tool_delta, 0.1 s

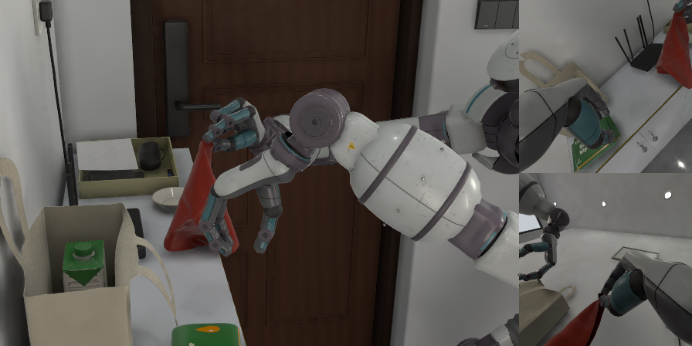R -92 475 1352, -69 13 -72, 11 -95 -28, 0, tips 22 49 151, 25 66 153, 9 56 79. L -19 549 1063, 0 100 0, 100 0 -8, 34, tips 21 -31 153, 30 -85 155, 6 -85 154. Camera 1679, 1 37 93, 100 -1 0

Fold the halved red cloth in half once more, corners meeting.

R522512508503510499500t502517493i503484493m500500500 L500500500t500500500i500499500m500500500
